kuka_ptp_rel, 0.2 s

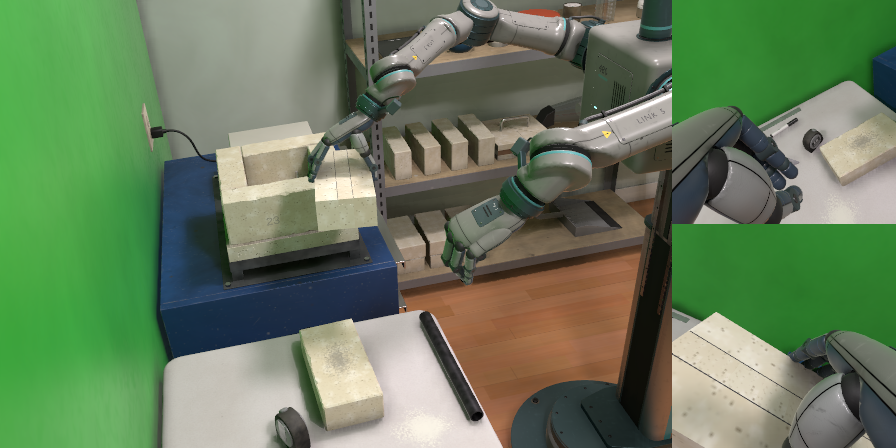R joints 109 11 70 64 66 63 -127, 715 39 346, 8 23 -97, 99 -11 6, 93, tips 15 -15 120, 21 110 116, 4 109 121, -13 112 116, -28 104 97. L joints 162 53 2 82 -19 -49 5, 592 433 380, 1 -26 -97, -100 -5 0, 5, tips 15 -38 122, 21 -58 122, 4 -57 123, -12 -58 120, -28 -60 108. Torso joints 843. Camera 881 1261 997, -10 -85 -52, -98 17 -8

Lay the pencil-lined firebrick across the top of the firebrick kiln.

R: PTP_REL {A1 -0.08, A2 4.02, A3 -0.97, A4 -0.05, A5 0.29, A6 -0.76, A7 -1.54}
R: SET_ring({ring_x 0.5, ring_y 1.6, ring_z 0.0})
L: GRIP(5.4)
